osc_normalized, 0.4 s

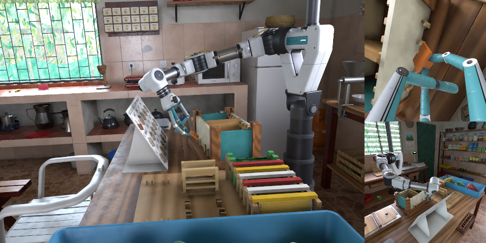R 519 -140 124, -45 25 -86, 76 -40 -51, 41, tips 0 53 154, 12 7 200, -12 6 200. Base. Camera 986 940 496, -36 -90 -26, -92 38 -4

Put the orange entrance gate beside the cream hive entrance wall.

[-0.107, -0.358, -0.041, -0.017, -0.086, 0.306, 0.70, 0.000, 0.000, 0.000, 0.000, 0.000, 0.000, 0.000, 0.000, 0.000, 0.000, 0.000, 0.000]
